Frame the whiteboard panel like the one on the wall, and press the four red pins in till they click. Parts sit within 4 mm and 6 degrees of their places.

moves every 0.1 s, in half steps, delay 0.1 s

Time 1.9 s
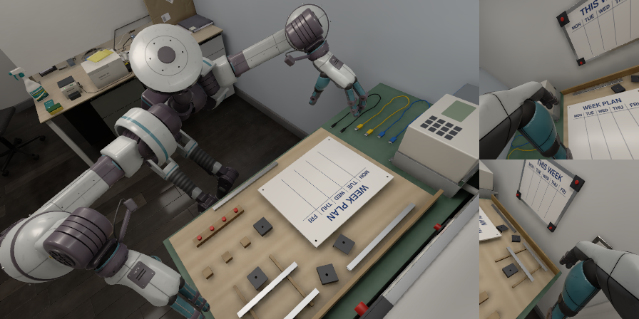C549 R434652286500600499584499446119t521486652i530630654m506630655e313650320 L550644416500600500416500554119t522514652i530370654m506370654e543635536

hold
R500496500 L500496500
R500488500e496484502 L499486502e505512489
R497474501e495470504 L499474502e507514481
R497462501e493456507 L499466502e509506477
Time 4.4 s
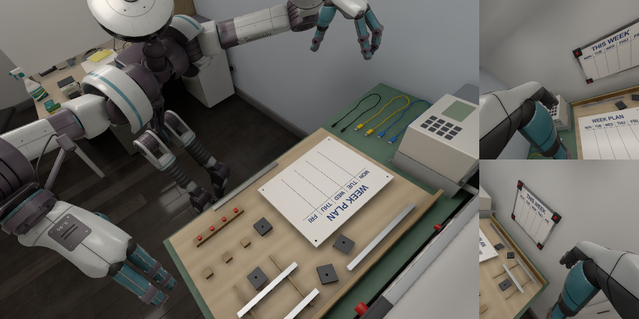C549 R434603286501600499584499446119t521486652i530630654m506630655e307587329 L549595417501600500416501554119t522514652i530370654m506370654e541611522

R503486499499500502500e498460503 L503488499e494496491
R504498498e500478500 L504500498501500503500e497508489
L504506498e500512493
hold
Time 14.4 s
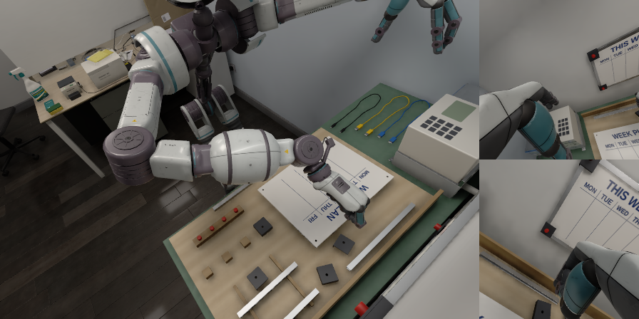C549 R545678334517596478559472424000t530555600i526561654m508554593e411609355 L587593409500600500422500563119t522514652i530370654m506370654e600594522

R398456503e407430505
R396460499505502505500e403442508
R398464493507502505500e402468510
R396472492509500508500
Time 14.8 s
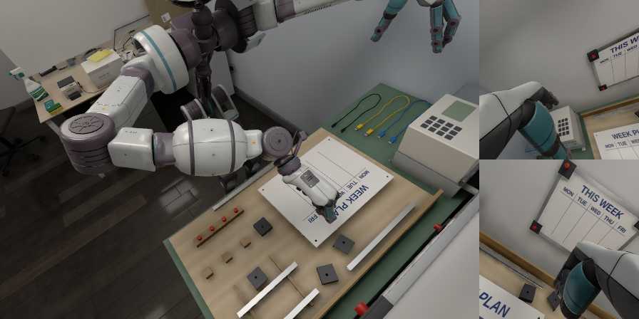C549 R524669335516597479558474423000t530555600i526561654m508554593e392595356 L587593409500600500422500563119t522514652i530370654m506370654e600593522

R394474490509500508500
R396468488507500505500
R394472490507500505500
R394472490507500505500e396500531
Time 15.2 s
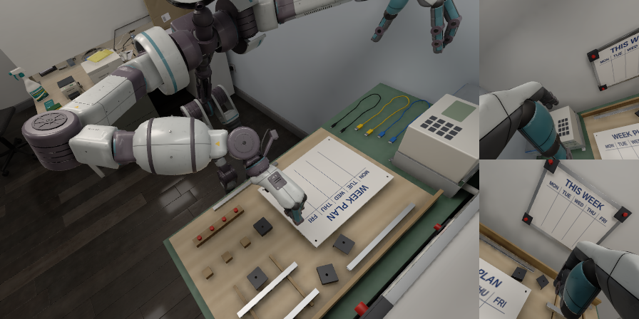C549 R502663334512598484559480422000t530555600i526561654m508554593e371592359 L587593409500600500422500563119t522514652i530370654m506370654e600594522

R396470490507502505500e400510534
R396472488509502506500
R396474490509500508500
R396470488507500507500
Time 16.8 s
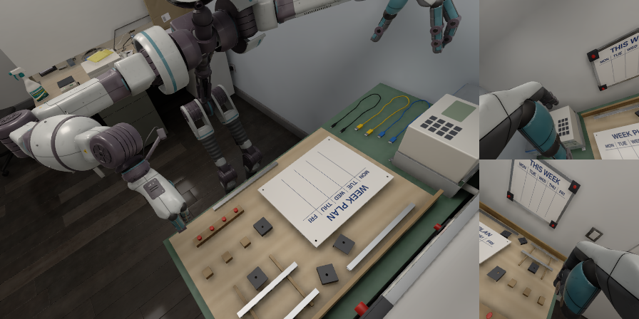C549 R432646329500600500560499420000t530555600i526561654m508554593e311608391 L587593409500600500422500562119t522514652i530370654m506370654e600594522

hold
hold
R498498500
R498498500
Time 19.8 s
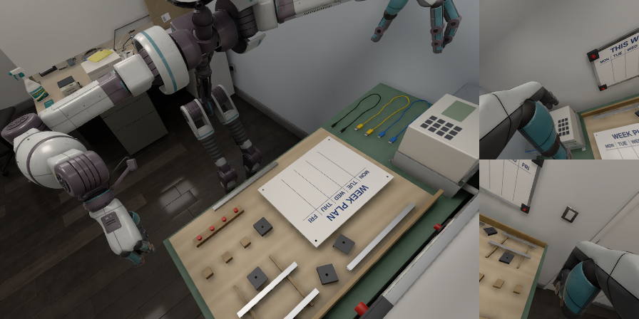C549 R407654313503600499541498409000t530555600i526561654m508554593e302619401 L587593409500600500422500562119t522514652i530370654m506370654e600594522

R481526482503506496500e501532506
R483528483503506496500e515594497
R488532479503506496500e517602495
R492542478503506496500e522604494
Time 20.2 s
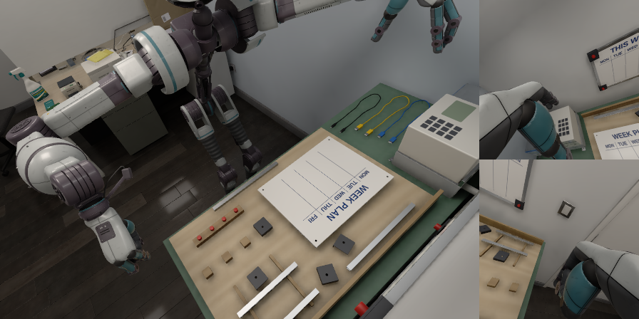C549 R403657310505600501537499407000t530555600i526561654m508554593e302623402 L587593409500600500422500563119t522514652i530370654m506370654e600594522

R501548474505506495500e527598489
R509552473505504495500e531588486
R517556475505502495500e534580482
R523546478505502497500e532566484
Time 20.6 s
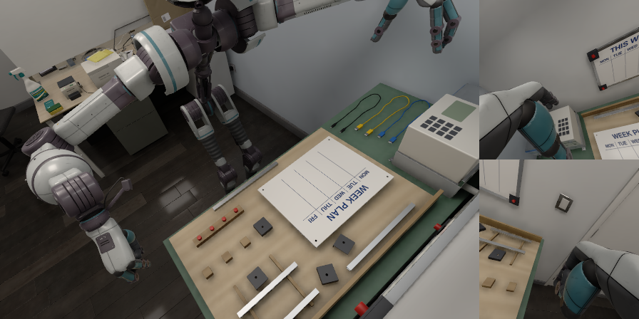C549 R403665306508600504535501406000t530555600i526561654m508554593e304636402 L587593410500600500422500562119t522514652i530370654m506370654e600594522

R523540484505502497500e530548483
R525528486503500496500e527538485
R529530489e529540485
R535528488500498498500e532536482
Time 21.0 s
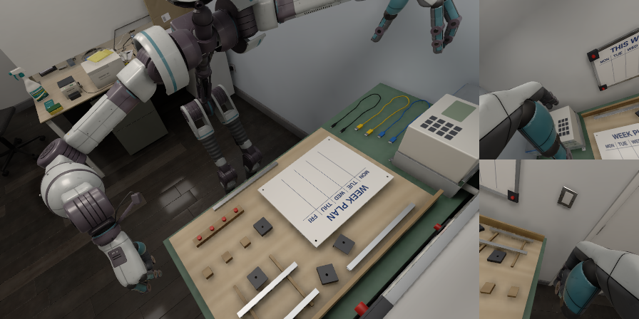C549 R408672303510599507535503406000t530555600i526561654m508554593e311647398 L587593409500600500422500562119t522514652i530370654m506370654e600594522

R539526487500496498500e534532480
R545526488502496498500e537530477
R549520489502496498500
R551518489500496498500
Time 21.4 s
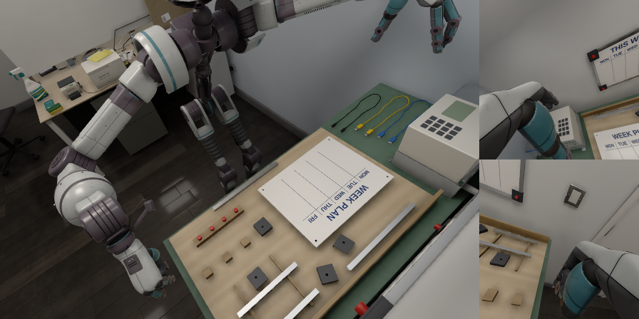C549 R418678300511599509537504407000t530555600i526561654m508554593e318654394 L587593409500600500422500562119t522514652i530370654m506370654e600593522

R555514490500494500500
R556512492500494500500e542516473
R558508493500494500500e540510473
R560506493498494500500e540508473
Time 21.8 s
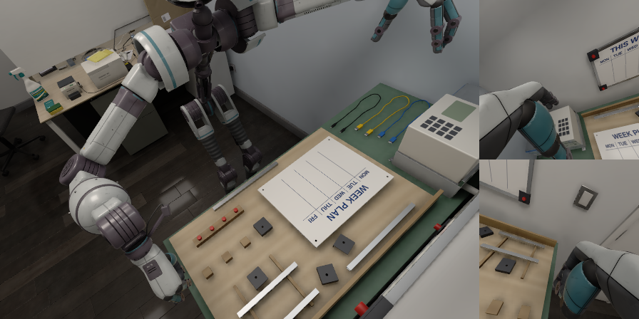C549 R430681299511599510541505409000t530555600i526561654m508554593e327659388 L587593409500600500422500562119t522514652i530370654m506370654e600593522

R560504493498492502500e544510472
R558500493498492502500e542506473
R560496495498494502500e542502473
R558496497498494502500e539500475
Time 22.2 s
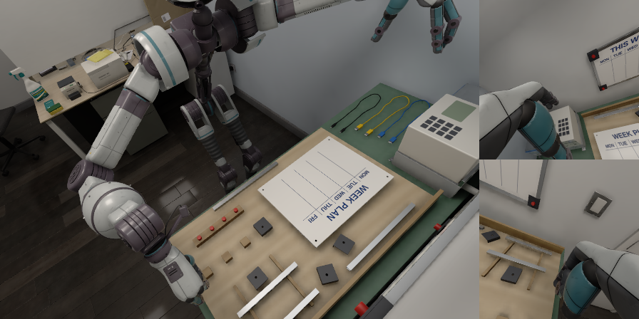C549 R443681297509599509546504411000t530555600i526561654m508554593e336661382 L587593409500600500422500562119t522514652i530370654m506370654e600594522

R558494497496492501500e539498475
R554492496496492501500e539496477
R553488498495494503500e539494477
R551488500497494504500e537492476
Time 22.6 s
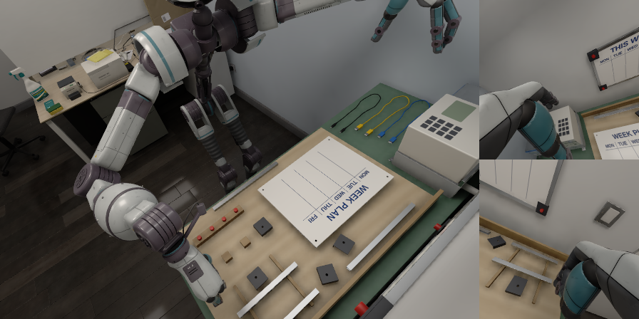C549 R455679296507599507551503414000t530555600i526561654m508554593e345660377 L587593409500600500422500562119t522514652i530370654m506370654e600594522

R547490499497494504500e535492478
R545488498496494501500e532492482
R541486498496494501500e530490483
R537486499495494503500e527490485
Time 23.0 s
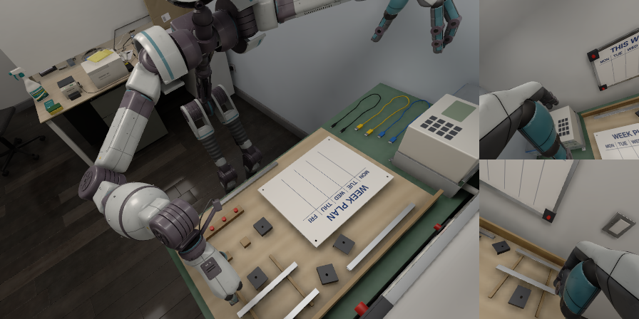C549 R465676296504600505554502416000t530555600i526561654m508554593e353658372 L587593409500600500422500562119t522514652i530370654m506370654e600594522

R535488500495496503500e527490485
R533488500496496501500e523490486
R529488499498496502500e521490488
R524490501498496502500e518490489
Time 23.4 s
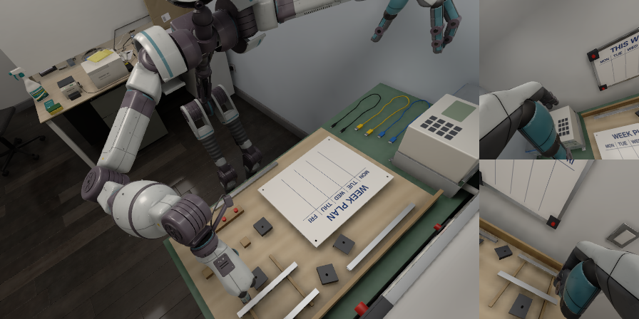C549 R472674296502600502557501418000t530555600i526561654m508554593e358656369 L587594409500600500422500562119t522514652i530370654m506370654e600594522

R520490500498498502500e516490491
R516492501498498502500e514494492
R514494501498498502500e511494494
R510496500
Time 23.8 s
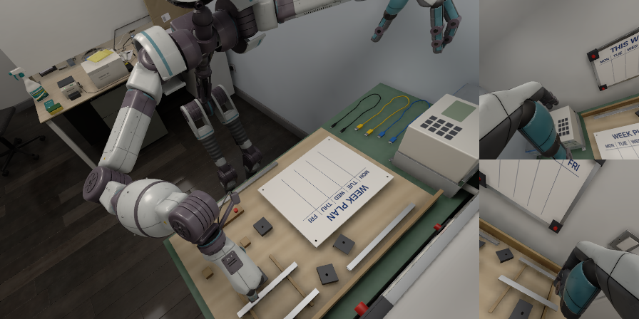C549 R476672296500600501559500419000t530555600i526561654m508554593e362654367 L587593409500600500422500562119t522514652i530370654m506370654e600594522

R506496499
hold
R500500500
hold
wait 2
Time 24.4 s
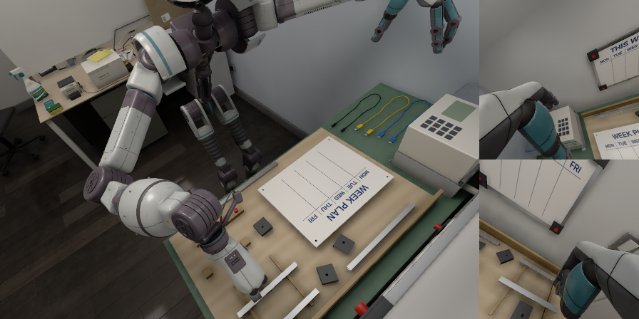C549 R477671296500600500559500419000t530555600i526561654m508554593e363654366 L587593409500600500422500562119t522514652i530370654m506370654e600594522

hold
R502502500
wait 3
R508514489494500497500
R519532475491500494500
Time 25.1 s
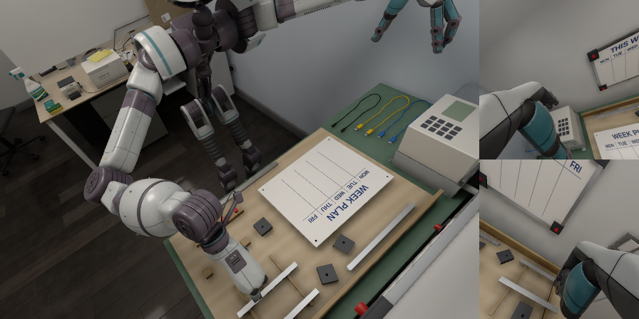C549 R478671296500600500559500419000t530555600i526561654m508554593e363654366 L587593409500600500422500562119t522514652i530370654m506370654e600594522

R529554463485500491500
R535562454482498488500
R538570450480498486500
R536568448478500486500
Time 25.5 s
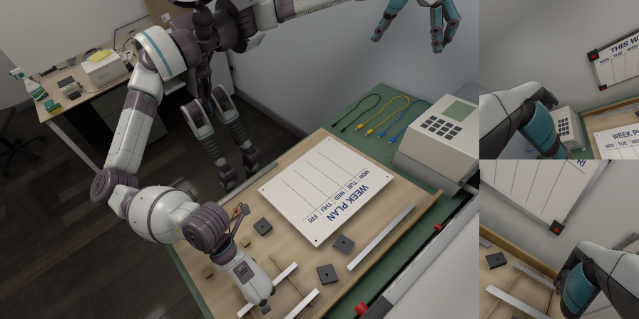C549 R483681289506599492559490420000t530555600i526561654m508554593e366660368 L587593409500600500422500562119t522514652i530370654m506370654e600594522

R538570450478500486500
R536566452480500486500e522536512
R530556461484500489500
R520540471487500491500
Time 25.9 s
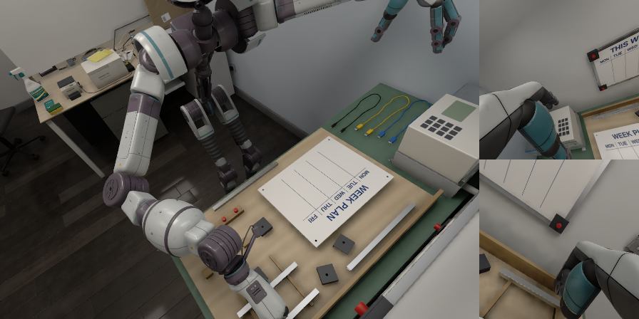C549 R492694278515597479558474422000t530555600i526561654m508554593e371668370 L587593409500600500422500562119t522514652i530370654m506370654e600594522

R511522486
hold
hold
R500502502498500500500
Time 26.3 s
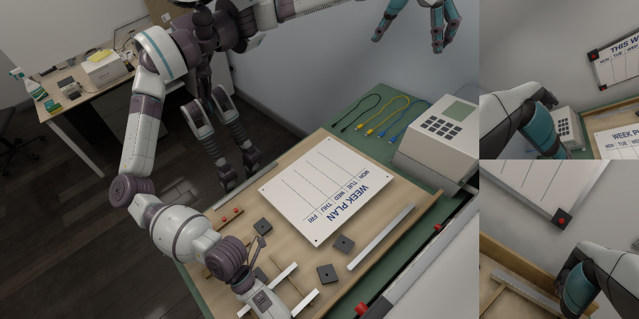C549 R495700273519595474556468424000t530555600i526561654m508554593e373671371 L587593409500600500422500562119t522514652i530370654m506370654e600594522

hold
hold
R504514509500498498500
R506530520
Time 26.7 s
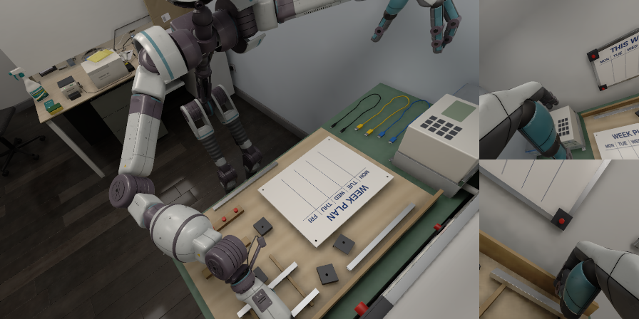C549 R495700274519594473556467424000t530555600i526561654m508554593e373671371 L587593409500600500422500562119t522514652i530370654m506370654e600594522

R505540517
R503534507
R502524500
R502514500
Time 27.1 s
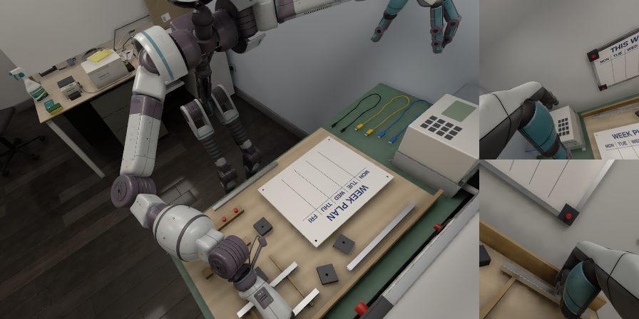C549 R496706276520594473557467425000t530555600i526561654m508554593e372674373 L587593409500600500422500562119t522514652i530370654m506370654e600594522

R500504500
hold
R498500502
R497500504502500500500
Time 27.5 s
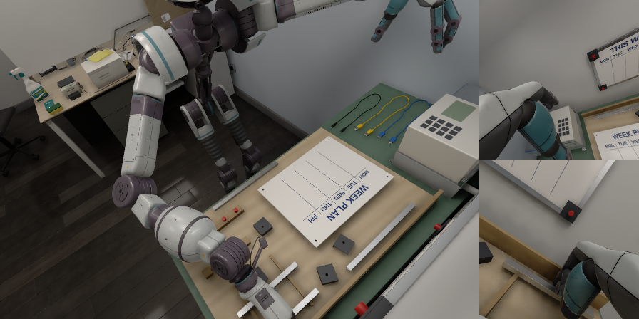C549 R496708276520594474557467425000t530555600i526561654m508554593e373675374 L587593409500600500422500562119t522514652i530370654m506370654e600594522

R495500505504500503500
R495498507505500505500
R494500509507500505500
R494500509507500505500
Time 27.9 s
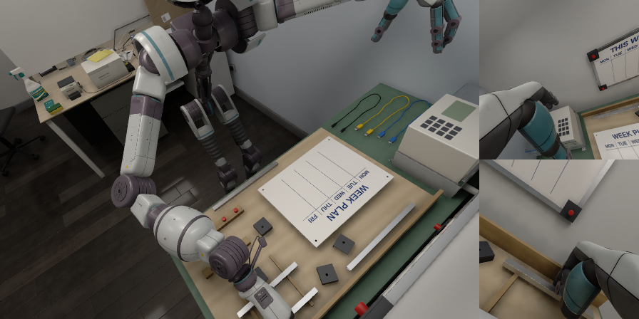C549 R495708277519595475557469424000t530555600i526561654m508554593e372674374 L587593409500600500422500562119t522514652i530370654m506370654e600594522

R492500509507500505500
R492498509507500505500
R492498509509500506500
R494498509509500506500
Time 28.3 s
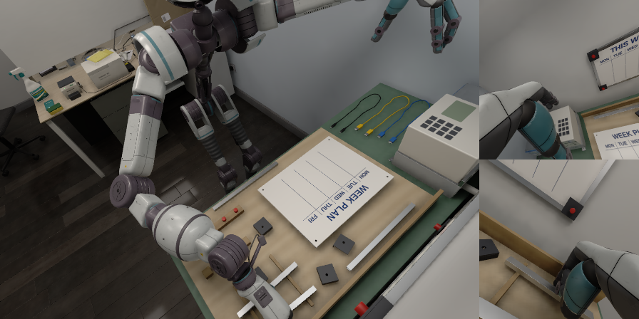C549 R493708280515597480558475423000t530555600i526561654m508554593e372673373 L587593409500600500422500562119t522514652i530370654m506370654e600594522

R495492507505500505500
R497488506504500503500
R498482502
R498480500
